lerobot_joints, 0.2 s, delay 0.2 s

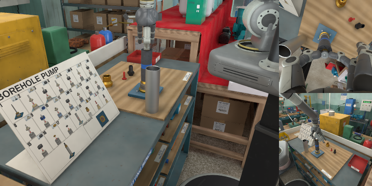R joints -34 16 -16 120 -9 51 45, 484 144 249, 2 -2 -100, 73 -69 3, 19, tips 0 -24 158, 30 104 172, 0 18 159, -30 104 172. Torso joints 880. Base. Camera -238 860 546, 65 -60 -47, -68 -73 0
{"j1.pos": -34.4, "j2.pos": 15.9, "j3.pos": -16.4, "j4.pos": 120.1, "j5.pos": -9.1, "j6.pos": 51.3, "j7.pos": 45.3, "grip.pos": 12, "thumb_x.pos": 0.0, "thumb_y.pos": -24.2, "thumb_z.pos": 157.5, "index_x.pos": 30.3, "index_y.pos": 103.6, "index_z.pos": 172.4, "middle_x.pos": 0.0, "middle_y.pos": 18.1, "middle_z.pos": 159.3, "ring_x.pos": -30.3, "ring_y.pos": 103.7, "ring_z.pos": 172.3, "t1.pos": 880.3, "forward.pos": 0.0, "left.pos": 0.0, "turn_left.pos": 0.0}

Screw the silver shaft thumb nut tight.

{"j1.pos": -41.2, "j2.pos": 16.9, "j3.pos": -24.0, "j4.pos": 119.7, "j5.pos": -6.5, "j6.pos": 52.7, "j7.pos": 72.4, "grip.pos": 3, "thumb_x.pos": 0.0, "thumb_y.pos": -10.9, "thumb_z.pos": 151.0, "index_x.pos": 30.3, "index_y.pos": 98.9, "index_z.pos": 175.2, "middle_x.pos": 0.0, "middle_y.pos": -3.1, "middle_z.pos": 148.5, "ring_x.pos": -30.3, "ring_y.pos": 99.0, "ring_z.pos": 175.1, "t1.pos": 880.4, "forward.pos": 0.1, "left.pos": 0.1, "turn_left.pos": 0.0}
